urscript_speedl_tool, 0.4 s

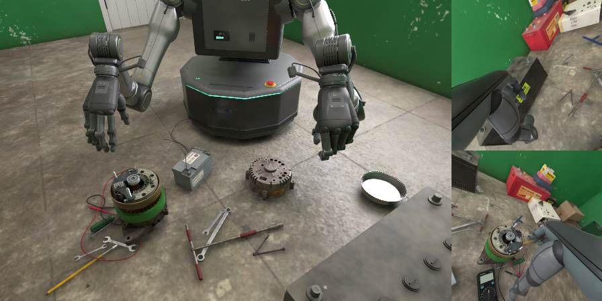R -333 462 682, -1 100 0, -6 0 -100, 114, tips 18 -13 147, 25 124 148, 5 125 149, -15 125 145, -33 123 122. L 230 453 562, 0 100 1, 4 -1 100, 25, tips 20 -24 129, 20 -81 130, 8 -52 88, -12 -48 78, -25 -47 71. Camera 761, -2 62 79, 100 3 0

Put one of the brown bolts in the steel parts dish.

speedl(in_tool([-0.073, -0.017, 0.004, 0.00, 0.00, -0.23]), a=5) # right
rq_move(0) # right
set_thumb([0.000, 0.000, 0.000]) # right
set_index([0.000, 0.000, 0.000]) # right
set_middle([0.000, 0.000, 0.000]) # right
set_ring([0.000, 0.000, 0.000]) # right
set_little([0.000, 0.000, 0.000]) # right
speedl(in_tool([0.068, -0.059, 0.088, 0.01, -0.01, -0.18]), a=5) # left
rq_move(232) # left
set_thumb([0.001, -0.023, 0.000]) # left
set_index([0.001, 0.009, 0.000]) # left
set_middle([0.000, 0.000, 0.000]) # left
set_ring([0.000, 0.000, 0.000]) # left
set_little([0.000, 0.000, 0.000]) # left
